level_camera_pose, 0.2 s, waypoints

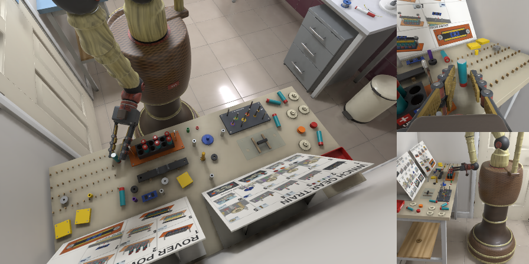R -292 737 304, -16 31 -94, -98 1 17, 31. Base. Camera 774, 2 88 48, 100 -2 0
R427684326484531406402501517031 B500500500

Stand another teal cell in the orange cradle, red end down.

R427683326484540410402501517031 B501501500
